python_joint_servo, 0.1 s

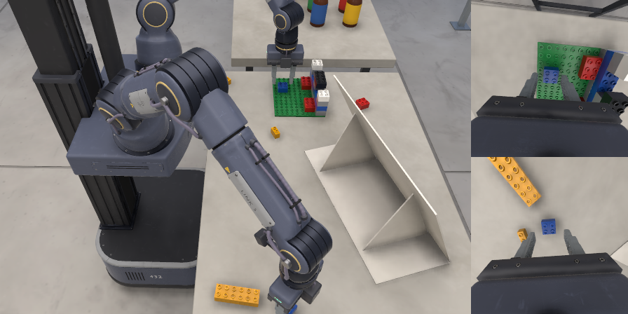R joints 33 40 -17 73 -4 54 -4, 429 -573 58, 0 0 -100, 63 77 0, 56. L joints 8 42 17 106 -47 45 -47, 452 170 47, 1 0 -100, 100 1 1, 45. Torso joints 455. Base. Camera 328 -894 851, -2 67 -75, 100 3 0
right.servo_j([0.578, 0.701, -0.296, 1.277, -0.064, 0.936, -0.066])
right.gripper.move(0.056)
left.servo_j([0.145, 0.732, 0.295, 1.857, -0.828, 0.785, -0.820])
left.gripper.move(0.045)
torso.move(0.455)
base.move(0.000, 0.000, 0.000)

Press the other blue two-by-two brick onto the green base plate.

left.servo_j([0.137, 0.634, 0.281, 1.964, -0.797, 0.765, -0.712])
left.gripper.move(0.048)
